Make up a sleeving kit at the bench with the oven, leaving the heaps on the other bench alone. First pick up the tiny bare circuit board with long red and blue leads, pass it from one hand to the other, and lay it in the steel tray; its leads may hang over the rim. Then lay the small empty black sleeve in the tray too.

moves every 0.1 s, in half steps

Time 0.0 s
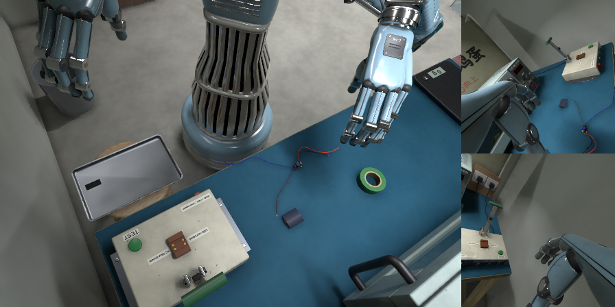C561 R457585337500600500476500403108t516523626i525655627m507655627r489656622l472656603e420592401 L570611339500600500524500597108t516477626i525345627m506345627r489344622l472344603e626612412

hold
Li499500500m500502500
Li497500500m499522502r499512503l500503502
Li494500500m498556492r499548501l502530515
Li493500500m500571471r500578477l507571508
Lm502557455r502572450l509585472
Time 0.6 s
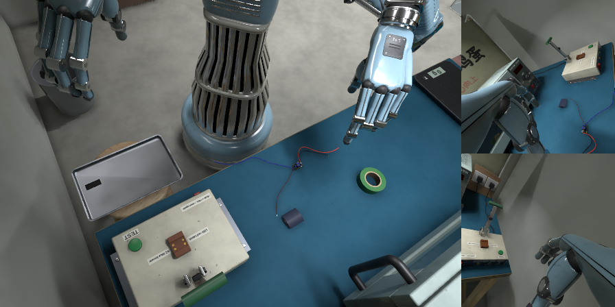C561 R457585337500600500476500403108t516523626i525655627m507655627r489656622l472656603e420592401 L570611340500600500524500597082t516477626i518345627m505414608r488413611l477401617e626612411

Lr501539457l504556448
Li499500500r501511479l501520459
Lt500501500m500503495r501502495l500502480
Lt500501499m500501498r501501497
Lt500500499
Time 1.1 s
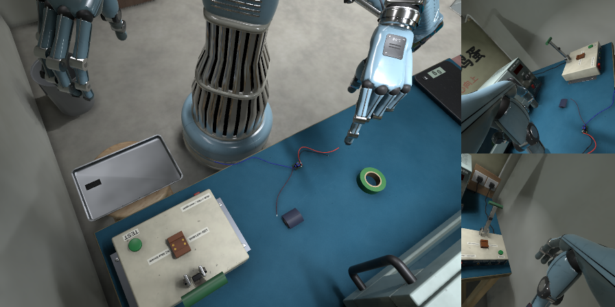C561 R457585337500600500476500403108t516523626i525655627m507655627r489656622l472656603e420592401 L570611339500600500524500597074t516478626i516345627m507431582r490436576l479439565e626612411

Lt500499500r500501497l501500498
R500500500i499500500m499492501r500498501 Lr500501497
Ri496500500m498465500r499479504l501490507
Ri493500500m499430479r500433491l504453517 Lr500500498
Ri493500500m501431461r501420466l508418496
Ri497500500m501457459r501440449l507423460
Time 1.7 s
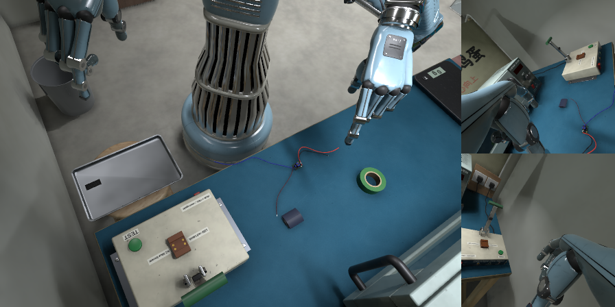C561 R457585337500600500476500403087t516523626i519655627m506597616r488605621l474622619e420592401 L570611339500600500524500597073t516477626i516345627m507431582r491437572l479439563e626613412

Ri498500500r501477464l504459446
Rm501495490r501493482l501489468
Rt500500499r501497495
Rt500499499r501498497l501500497
Rt500499500l501500497
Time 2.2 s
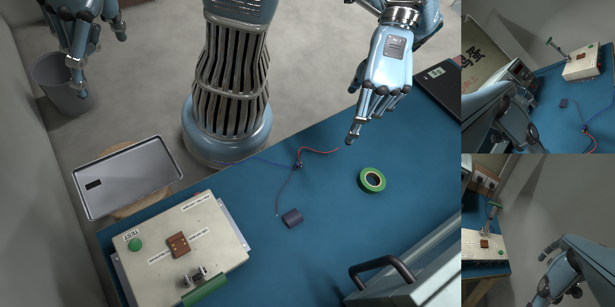C561 R457585337500600500476500403071t516525627i516656627m507569582r490563573l479560567e420592401 L570611339500600500524500597073t516477626i516345627m507431582r491437572l479439563e626613412

Rt500498499 L498490500500504500500t500493501i500510500
Rl501500498 L492470495500510500500t500491502i500512500
L485446487500518500500t500489500i500512500
Rt500498500l501501498 L479424477500528500500t500490500i500512500
L472434470500532500500t500489500i500512500
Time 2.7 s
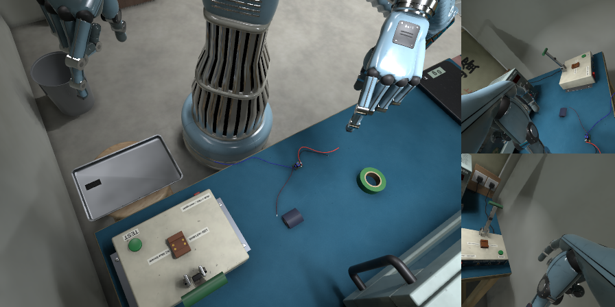C561 R457585337500600500476500403071t516525627i516655627m507569582r491563572l479560564e420592401 L567600336500600500537500593052t516465627i516361627m507431582r491437572l479439563e626604404

L464484464500534500500i500512500
L464536464498534502500i500512500
L474576474498534502500t500495498i500512500
L483596483498534502500t500494499i500512500
R500498502 L485602487498534502500t500489500i500511500
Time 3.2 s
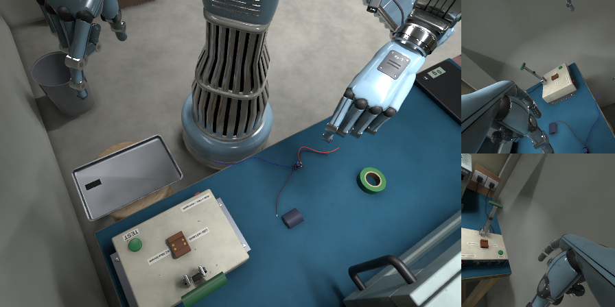C561 R457585337500600500476500403073t516523627i516655627m507569582r491563572l480561563e420592401 L559610328500600500565500576033t516455628i516381627m507431582r491437572l479439563e622610401

L487602489500534500500t500488500i500505500e477558517
L489596491500532500500t500488499i500503500
L492582493498526500500t500488499
L496562496498520500500t499500500i500502500
L498538500500514500500t499496500i501509499m500501497r500500497l501500498
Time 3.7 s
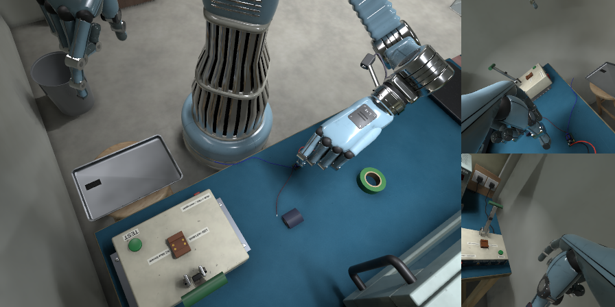C561 R457585337500600500476500403073t516523627i516655627m507569582r491563572l480561563e420592401 L557633326500600500583500556014t517439627i516387627m507430582r491437572l479439563e616621404

L500516500t499498500i500501500m500501500r500500499l501500500
Lt499491499i501507499m500501498r500500498l501500499
Lt499499500i499496501m500501500r500499501l501500501
Lt499497499
L500500502
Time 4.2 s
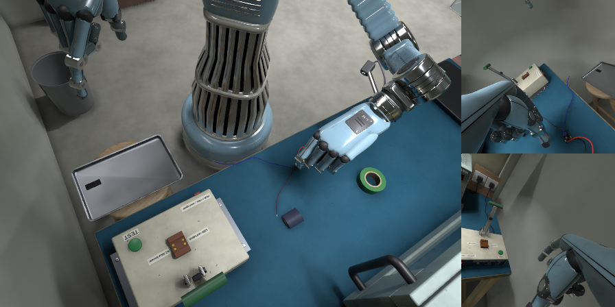C561 R457585337500600500476500403073t516523627i516655627m507569582r491563572l480561563e420592401 L557636326500600500585500553010t517437627i516390628m506431581r491437572l480439562e616622404

hold
L495512508
L489530517
L487546521
L487552519
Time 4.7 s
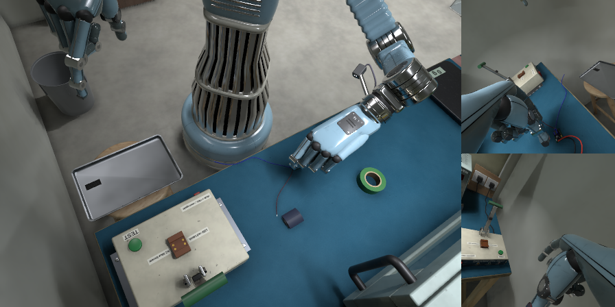C561 R457585337500600500476500403073t516523627i516655627m507569582r491563572l480561563e420592402 L555641328500600500585500553009t517435627i516388628m506431581r491437572l480439562e616625408

L491548513
L498536504
L500520502
hold
Li500499500
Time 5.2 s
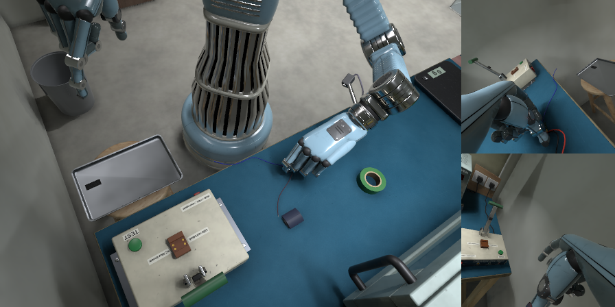C561 R457585337500600500476500403073t516523627i516655627m507569582r491563572l480561563e420592402 L554650330500600500585500553009t517435627i516388627m506431581r491437572l480439562e615629411

L500504500
Lt499496500i500504500
L500502502t499495501i500505500
L502500502
L502500502t499494499i500505500
Lt499496499i500505500
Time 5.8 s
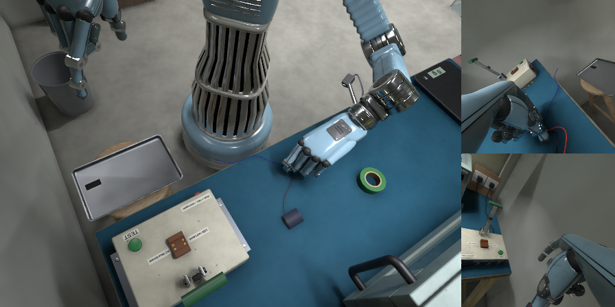C561 R457585337500600500476500403073t516523627i516655627m507569582r491563572l480561563e420592402 L554650330500600500585500553002t517430628i516392627m506431582r491437572l480439562e615629411

Lt499500500i500501500
Lt499499500i501503500m501500499r500500499
Lt499498500i501504500m501500497r500500496l500500498
L500500500t499497500m501501496l500500497
Lt499497500i501509499r499501496l500500497
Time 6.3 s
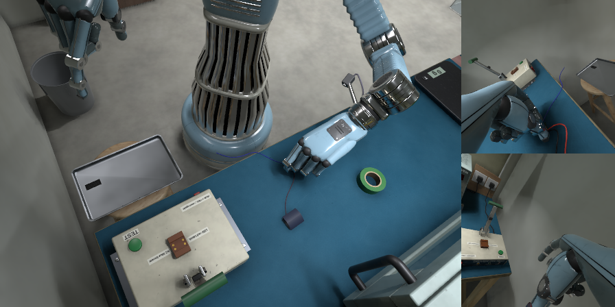C561 R457585337500600500476500403073t516523627i516655627m507569582r491563572l480561563e420592401 L554650330500600500585500553000t518428627i516393627m507433582r491437569l479439560e615629411

L500500500t498494497i501509499m501501496r499500496l501500497
L500498500t498493497i501510499m501501496r500500496l501500497
L500494500t498493497m501501496r500500496l501500497
L500490500t498493497i502511498m501501496r500500496l501500497
L500484500r499500496l500500497
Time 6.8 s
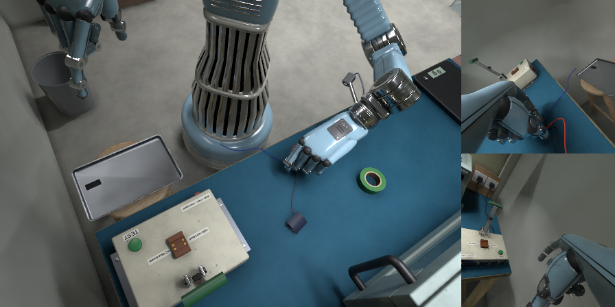C561 R457585337500600500476500403073t516523627i516655627m507569582r491563572l480561563e420592401 L554649330500600500585500553000t519426627i516394628m507436581r491438564l479439556e615628411

L500476500
L500468500t498492497i502512497m501501495r499499497l500499497
L500464502
L500460502
L500472500r500498498
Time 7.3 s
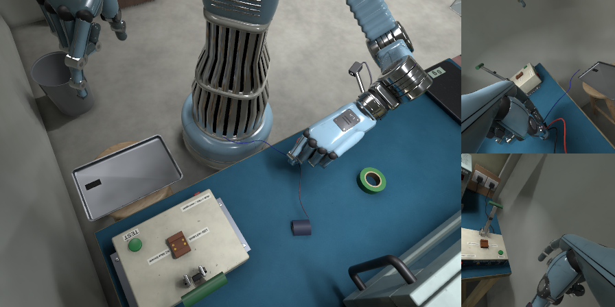C561 R457585337500600500476500403073t516523627i516655627m507569582r491563572l480561563e420592401 L554640330500600500585500553000t519426627i517395627m506437580r490438560l478437552e616625408

L498490500
hold
hold
hold
R508500494501504492500t500503500i500496500e502490496 L498486496503500508500
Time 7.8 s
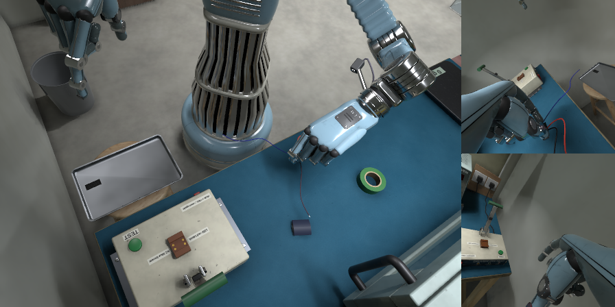C561 R457585337500600500476500403073t516523627i516655627m507569582r491563572l480561563e420592401 L554639330500600500585500553000t519427627i517395627m506437580r490436558l478437551e616624408

R513498485503510484500t500508502i500488500e502480494 L495472492507500518500
R519498477505514478500t500510501i500488500e505478490 L493460488510498525500
R522498473506514474500t500509500i500488500e509478487 L491454487512498531500
R524500472508516471500t500511499i500488500e511480487 L491450485514498533500
R524498472506518470500t500510500i500488500e511482489 L491450485514498533500
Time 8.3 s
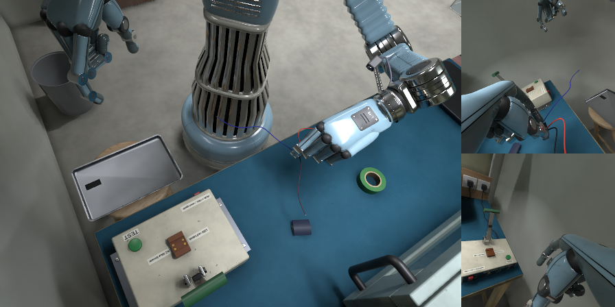C561 R464585331522597505465512407051t516536627i516637627m507569582r491563572l480561563e422586399 L551628327475596510582515555000t519427627i517395627m506437580r490436558l478437551e613625403

R522500473506518470500i500488500e509484491 L489450485512496535500
R522500473506518472500i500488500e509484491 L489452485512496535500
R524500472506516472500t500504498i500488500e509484491 L487454483514498533500
R526500472506516472500t500507500i500489500e509486491 L485454481514498533500
R524502472506518470500t500512500i500495500e508486494 L483456481512496533500
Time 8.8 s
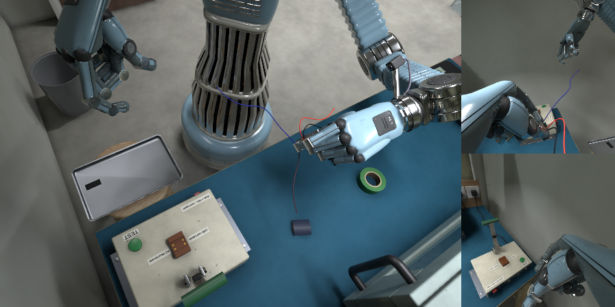C561 R472585323549587505456530415032t516545628i516617627m507569582r491563572l480561563e425581396 L546614323446581521573534560000t519427627i517395627m506437580r490436558l478437551e607626398

R524500472506518470500t500512500i500497500e510490493 L481460479512496535500
R524500472504518472500t500512499e513496491 L477462477514498535500
R524502472504518472500e519506489 L474464476514498533500
R524502474506518470500t499503500i500493499m500499498r500500498l501500499 L472466474514496533500
R527502476506518470500t499504499i500499500m500499500r500500499l501500500 L470470472512496533500
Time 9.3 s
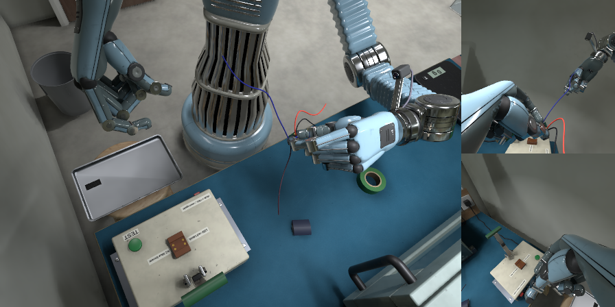C561 R480584315572569500454548426015t517559627i516613627m507570582r491563572l480561562e430581393 L538602316422556528558547567000t519427627i517395627m506437580r490436558l478437551e598629393

R529504478506516472500t499506500i501494500m500499498r500500499l500500499 L468474470512498533500
R529504478506516472500t500514499i502489499m500499496r500500496l500500497 L466476470514498535500
R531504480506518472500t499502499i500503500m500499500r500500501l501500501 L466480470514496535500
R533506482506518472500 L464480470512496533500
R535506484506518472500l501500502 L462482468512496533500
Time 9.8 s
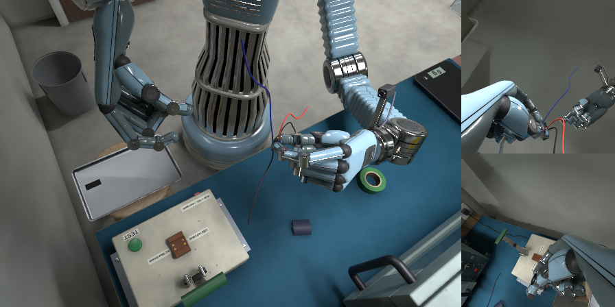C561 R489585308588547490458566437009t517565627i517611627m506569581r491563571l480561562e436585390 L528595308408524532540554574000t519427627i517395627m506437580r490436558l478437551e584633389

R535506486506518470500t499499500 L462484468514496533500
R535508488506518470500 L464484470514496533500
R535510490506516472500 L466486472512498529500
R536508492506516474500 L473488480510498523500
R534508494506516476500 L481492487507498516500
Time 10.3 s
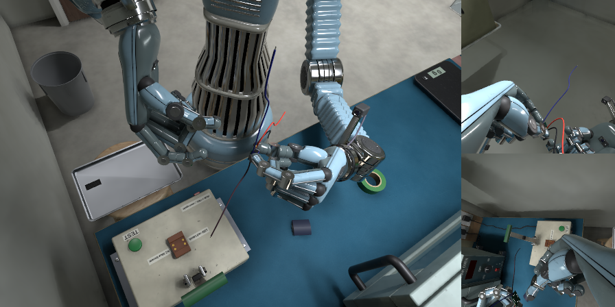C561 R499586304595522478469580448011t517564627i517614627m506569581r491563572l480561563e442592388 L519589300405493531523553581000t519427627i517395627m506437580r490436558l478437551e569635386

R528504496505512480500 L490496495503498508500t497493497r499499499
R518504497503508486500 L498498498
hold
R502500500
hold
hold
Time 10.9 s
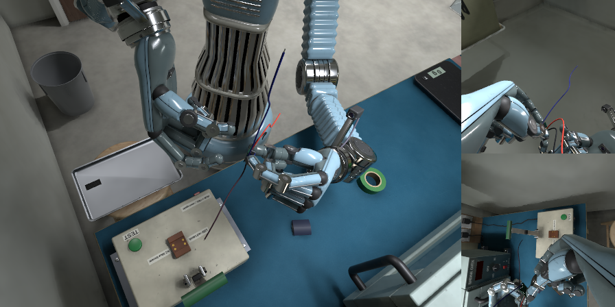C561 R504587303595512472475584452011t517564627i517614627m506569581r491563572l480561563e445595388 L517589299405490530520553582000t518427627i517395627m506437580r490436558l478437551e567636386

R512500499
R526504496500500498500
R534506492
R534504492
R530502494498500500500
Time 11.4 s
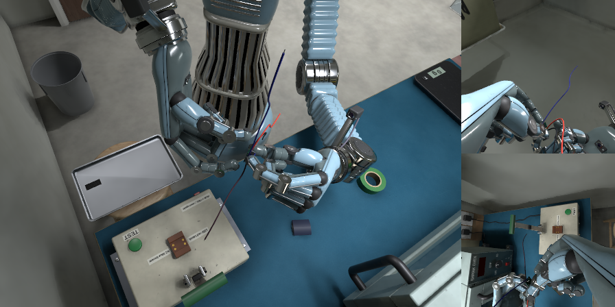C561 R510588301595512472476584452011t517564627i517614627m506569581r491563572l480561563e449595387 L517589299405490530520553582000t518427627i517395627m506437580r490436558l478437551e567636386

R522502495
R510500497
hold
hold
hold
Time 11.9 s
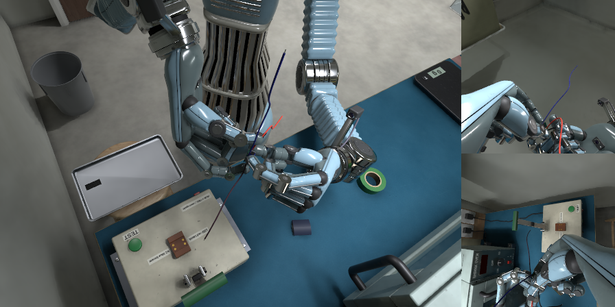C561 R513588300595511472475584451011t517564627i517614627m506569581r491563572l480561563e451595386 L517589299405490530520553582000t518427627i517395627m506437580r490436558l478437551e567636386

hold
Rt499505500i499495500
hold
Rt499505501i500495500
Rt499506500i500495500
Rt499506499i500495500
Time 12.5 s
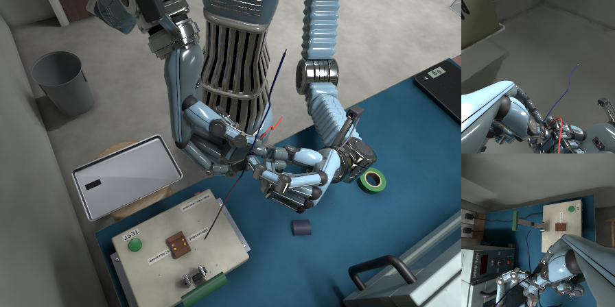C561 R513588300595511472475584451002t517570628i516609627m506569581r491563572l480561563e451595387 L517589299405490530520553582000t518427627i517395627m506437580r490436558l478437551e567636386

Ri501495500
Ri501495500
hold
Rt498500500i500496500
Rt499504499i500498500r499500499
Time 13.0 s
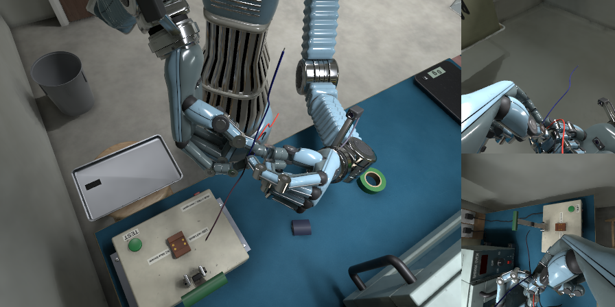C561 R513588300595511472475584451000t518574627i517605627m506568582r491563572l480561563e451595386 L517589299405490530520553582000t518427627i517395627m506437580r490436558l478437551e567636386

Rt499507498i500496499m501500497r499500497l500500497
Rt499509497i501492498m501499496r500499496l501500496
Rm501499496r500500496
Rm501499496r500500496l501500496
Rt498506498r500500496
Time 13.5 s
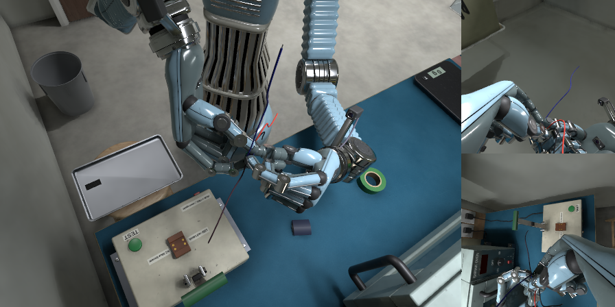C561 R513588300595511472475584451000t518577626i517604627m507568581r491562567l480561558e451595386 L517589299405490530520553582000t518427627i517395627m506437580r490436558l478437551e567636386

Rr500500496l500500497
Rm501499496r500500496l500500497
hold
Rr499500496l501501497
Lt499496499i501506499m501500497
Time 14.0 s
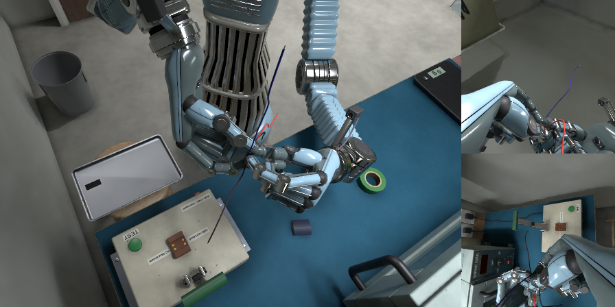C561 R513588300595511472475584451000t518577626i517604627m507568581r491562562l479561554e451595386 L517589299405490530520553582000t518427627i517395627m506437580r490436558l478437551e567636386

Rr499501498l500501497 Lt501500500i500501500m500501500l500500501
L504498500t500502500i500498500m500500499l500500501
Rr500502499 Lt499503501i500496500m500500499l501500500
L514500497t498509500i500490500m501498500r500500502l501500502
L534504492t497520500i500481499r501504505l502503505
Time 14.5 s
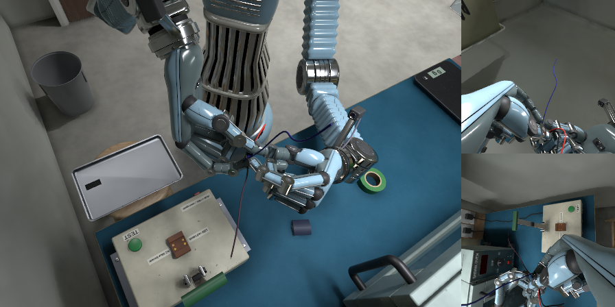C561 R513588300595511472475584451000t518577626i517604627m507568581r491563559l478563551e451595387 L519589298405490530520553582001t519431628i516389628m506438581r490435558l478437552e567635386

R490502507r499502499 L540508503496500496500t498513500m501497500r500500506l501501504
R469510514500498502500 L530510530489502489500i500494499m500495501r500500505l502502505
R449528523501496510500 L505510554483504479500t500499499i500502501r500497506l502501504
R442552532501494520500e449526523 L482508563478504475500t500496499i500503501r500500507l501501504
R442568538502492526500 L468506568478506473500t499498499r500501505
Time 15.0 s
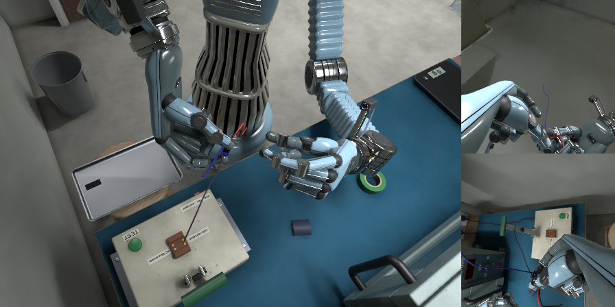C561 R504595305595519474470582451000t518577626i517604627m507568581r490565558l478563551e443599390 L523592307405506532529559575024t517445628i516377628m506431582r491436568l479440561e574638390

R444576538502490528500 L464506570476506471500r500501504l501499502
R446576537500490528500 L464504570476506471500
R446578537502492528500 L464506570476506473500l501499501
R446578537502492528500 L466508570476506473500
R446578535502490530500 L468512570476506471500
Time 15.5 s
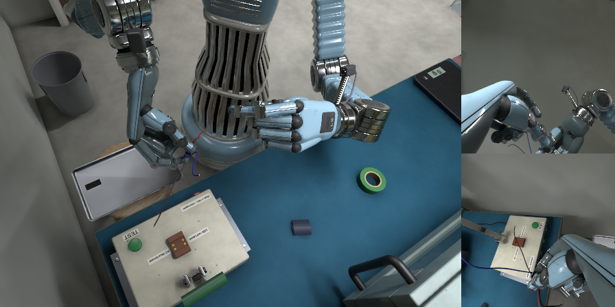C561 R488618316588544481453572448000t518577626i517604627m507568581r490565558l478563551e431609400 L514596327413538531549564560023t517444628i516378628m506431582r491437572l480439563e580641396

R446578535502490530500 L480524557476506471500
R446578537502492528500 L500538532476506473500
R448578537502492528500e463518542 L520546503476506473500
R448578537502492528500e464514540 L535542476476506473500
R448578537502492528500 L541534457476506471500
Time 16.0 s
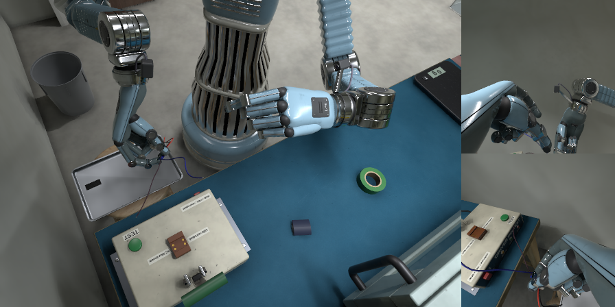C561 R472641326574567489440557444000t518577626i517604627m507568581r490565558l478563551e421615411 L516607332428565523568560543023t517444628i516378628m506431582r491437572l479439563e587639397

R448578535502492530500 L541528449476506471500
R448578535502492530500 L541524449476504471500
R448578537502490528500 L541524449476504471500
R448578539502492528500 L541524449476504471500
R450580537502492528500e480512539 L541524447476504471500
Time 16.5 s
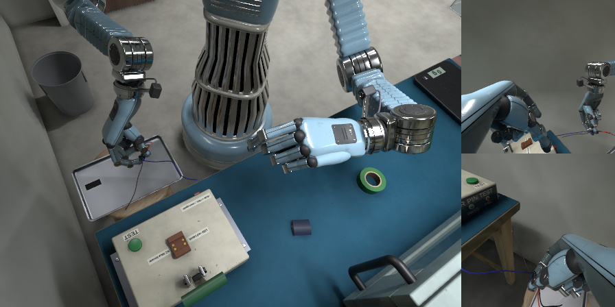C561 R458661336555583495432542440000t518577626i517604627m507568581r490565558l478563551e414620423 L527615318447584510583549528023t517444628i516378628m506431582r491437572l479439563e592626385

R450580537500492528500e482510539 L541524447476504471500
R448580537500492528500 L541526449476502471500
R448580539502492528500 L541526449476502471500
R448580539502492530500 L541526449476504469500
R450582537500492530500 L539526449476504469500
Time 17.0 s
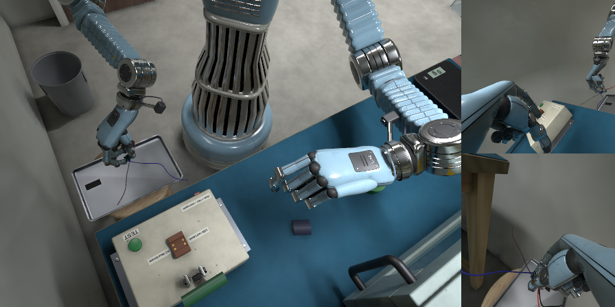C561 R441687347528596500428521434000t518577626i517604627m507568581r490565558l478563551e411624434 L541624301473596490595528514023t517444628i516378628m506431582r491437572l479439563e593613377

R454582535500492528500e504520526 L539528449476504471500
R462586530500492526500e513524517 L537532454476504473500
R473588522500492526500e527534508 L532538460476502473500
R487578513500494524500e534536498 L522540473481502477500
R498560506501496516500 L511536485485502483500
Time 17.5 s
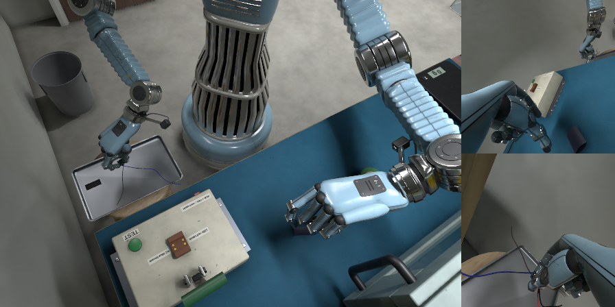C561 R431711354503600501430503428000t518577626i517604627m507568581r490565558l478563551e416631437 L551634289496595470600506506023t517444628i516378628m506431582r491437572l479439563e591606372

R502536502501498510500 L502524496491500491500
L500510500496500496500
hold
hold
hold
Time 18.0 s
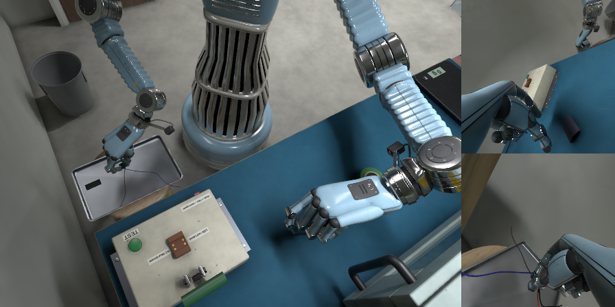C561 R431715355498600502431500428000t518577626i517604627m507568581r490565558l478563551e419634437 L552637288501594466600501506023t517444628i516378628m506431582r491437572l479439563e591607373

hold
R496522500
R494544502
R492556505
R494560504498500500500
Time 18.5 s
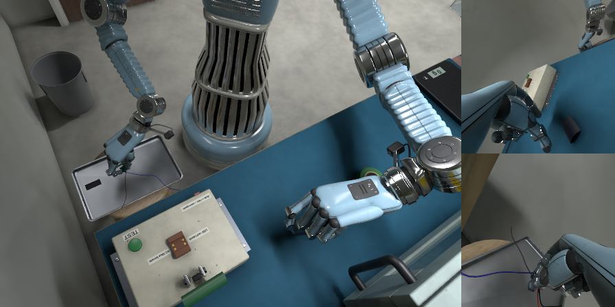C561 R430723355499600502431500428000t518577626i517604627m507568581r490565558l478563551e423637437 L552637288500594466600502506023t517444628i516378628m506431582r491437572l479439563e591607373

R496552504
R500536502e521510491
R500518500
hold
hold
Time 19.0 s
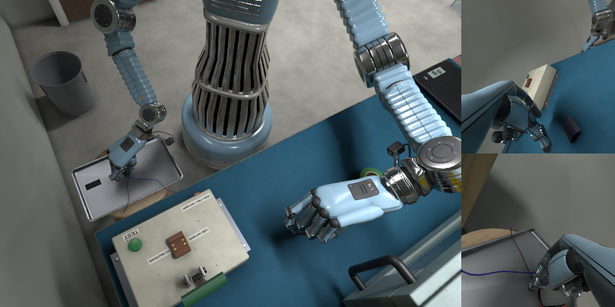C561 R430732355498600501431500428000t518577626i517604627m507568581r490565558l478563551e428640435 L552637288500594466600502506023t517444628i516378628m506431582r491437572l479439563e591607373

Rt497506498i501492498
Rt498505499i501494499m501499497
Rt499502500i500498500m500499499
Rt500499499i500501500m500499500
Ri500503500
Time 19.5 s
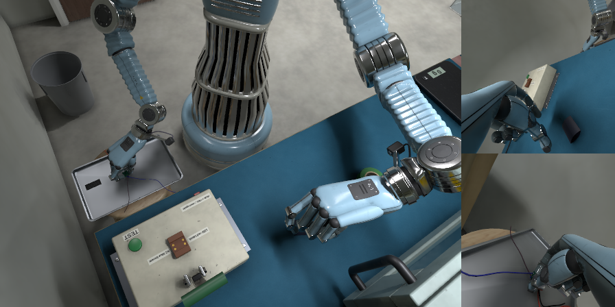C561 R429732355499600501431500428000t518576627i517605627m506568581r490565558l478563551e428640435 L552637288500594466600502506023t517444628i516378628m506431582r491437572l479439563e591607373

Rt500496501i500505500
Rt499492500i500508500m500501500r500497504l501498504
Rt498490499i500505500r500497506l501499504
Rt497489499i500502500m501501500r500499509l501499507
Rt498496500i499499500r500500507
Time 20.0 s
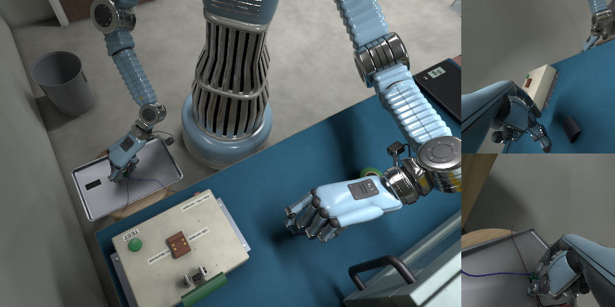C561 R429732355499600501431500428008t517566626i517613627m507568581r490562564l479561556e428640435 L552637288500594466600502506023t517444628i516378628m506431582r491437572l479439563e591607373

Rt499500501m500501500l501500502
Rt500505498r500500503l501500502
R500498500r500500503l501500502
R500490500t499502498l501500502
R500474502t499500499r500501502l501500502
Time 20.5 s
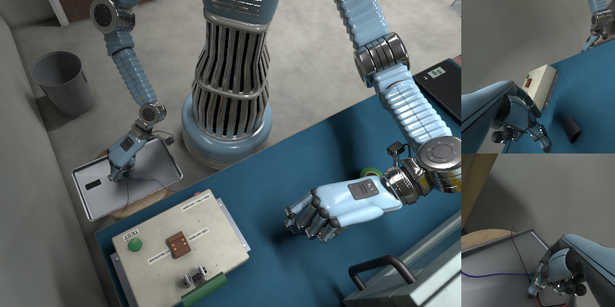C561 R430731355499600501431500428008t517566627i516612627m507570582r491562570l479561561e427640435 L552637288500594466600502506023t517444628i516378628m506431582r491437572l479439563e591607373

R498456502l501500502
R494432496
R489412491e452462503
R479406483e452454495
R468410474e455452493 L500502502502500500500
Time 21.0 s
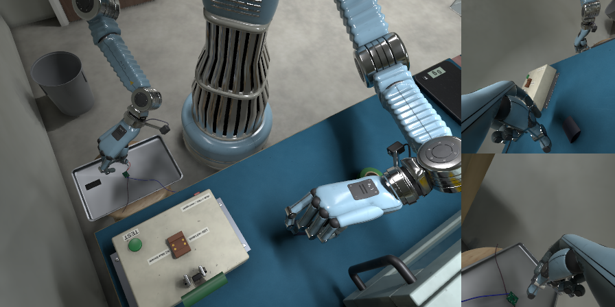C561 R428714354498600501431500428008t517567626i516612627m507570581r491563572l480561562e416631437 L552637288500594466600502506023t517444628i516378628m506431582r491437572l479439563e591607373

R456416465e461452488 L500510506508500499500
R449422461e465450486 L499518510516500499500
R445422459 L499526512524500500500
R445424459 L501532514526500500500
R447426459 L501536512520500501500
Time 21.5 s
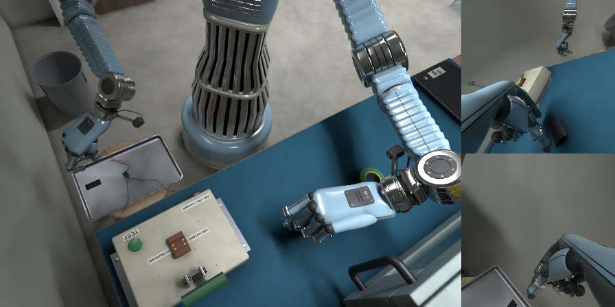C561 R415692344499600501431500428008t517567626i516612627m507570581r491563572l480561562e407618434 L552642291500598480600501506023t517444628i516378628m506431582r491437572l479439563e587604370

R452432463 L499538510514500501500
R460444470 L498532504506500500500
R471460478 L500524502
R485478489 L502512500
hold
